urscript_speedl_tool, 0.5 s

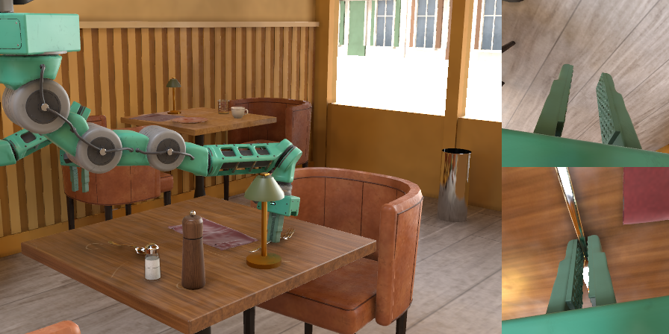R 62 602 1714, -13 98 -15, -76 0 65, 8. L -543 538 2023, 0 100 0, -93 0 38, 28. Base. Camera 1351, 0 22 98, 100 0 0

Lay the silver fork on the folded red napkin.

speedl(in_tool([0.004, 0.000, -0.022, 0.00, 0.00, 0.00]), a=5) # right
rq_move(255) # right
speedl(in_tool([0.000, 0.000, 0.000, 0.00, 0.00, 0.00]), a=5) # left
rq_move(186) # left
set_base([0.000, 0.000, 0.000])
